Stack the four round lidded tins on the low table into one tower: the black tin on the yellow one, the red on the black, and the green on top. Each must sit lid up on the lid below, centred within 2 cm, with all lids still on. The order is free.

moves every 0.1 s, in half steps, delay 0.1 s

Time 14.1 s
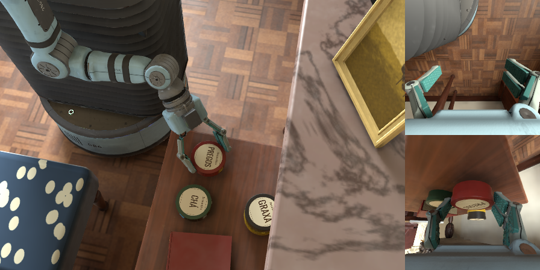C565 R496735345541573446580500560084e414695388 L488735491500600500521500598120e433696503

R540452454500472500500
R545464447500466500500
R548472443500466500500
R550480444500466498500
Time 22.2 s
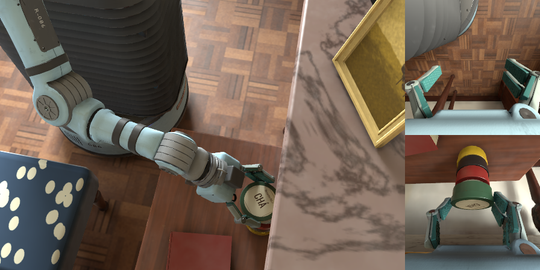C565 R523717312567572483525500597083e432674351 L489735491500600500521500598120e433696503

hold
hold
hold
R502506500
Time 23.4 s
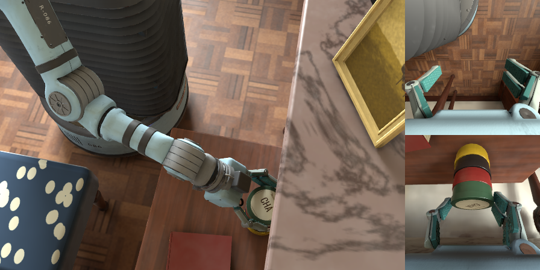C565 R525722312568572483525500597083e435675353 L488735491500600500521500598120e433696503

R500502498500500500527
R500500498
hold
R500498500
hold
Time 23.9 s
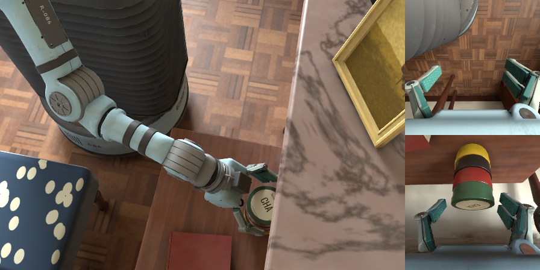C565 R525722312567572483525500597110e435674353 L488735491500600500521500598120e433696503

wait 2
R500498500
R493494503
R482492506
R465486508
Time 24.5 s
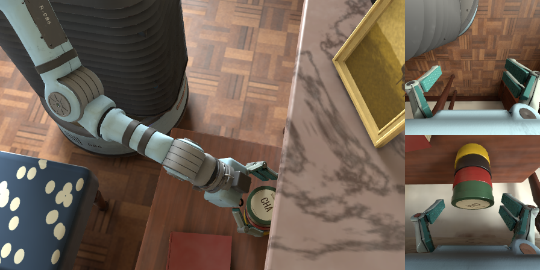C565 R524721312567572483525500597110e432675353 L489735491500600500521500598120e433696503

R443474514
R424464517
R415456521
R419454522
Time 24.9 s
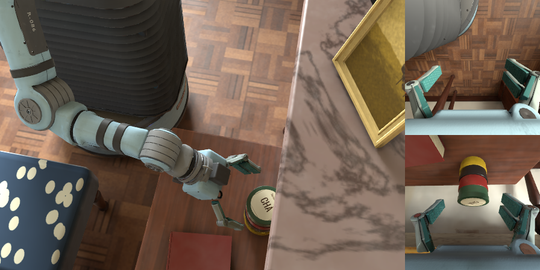C565 R512716315567572482526501597110e418675348 L489735491500600500521500598120e433696503

R425458522
R440466519
R460476513
R478488507
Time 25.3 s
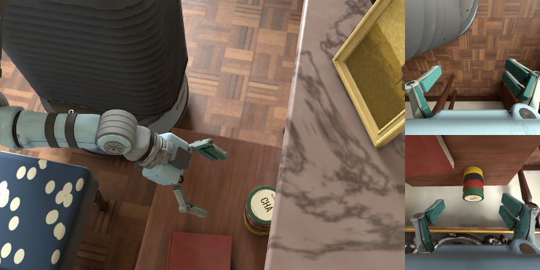C565 R495706319568571482525501597110e396654334 L488735491500600500521500598120e433696503

R491496504
hold
hold
R500498500
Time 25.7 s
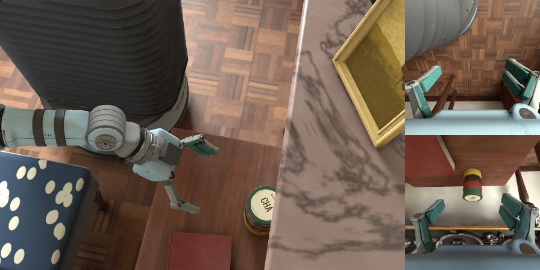C565 R493705320568572483525500597110e396650333 L488735491500600500521500598120e433696503

hold
hold
hold
hold
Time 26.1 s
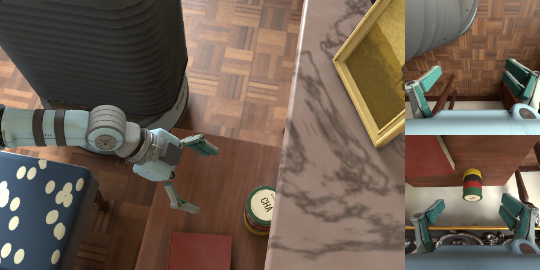C565 R493705320568572483525500597110e396650333 L488735491500600500521500598120e433696503

hold
hold
hold
hold
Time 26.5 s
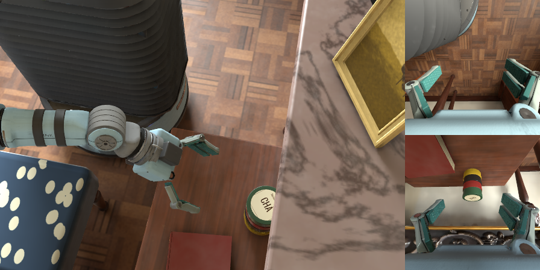C565 R493705320567572483525500597110e396650333 L488735491500600500521500598120e433696503

hold
hold
hold
hold
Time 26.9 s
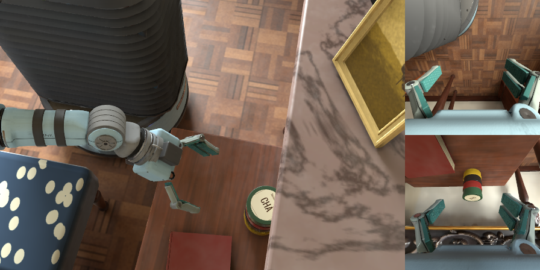C565 R493705320567572483525500597110e396650333 L488735491500600500521500598120e433696503

done
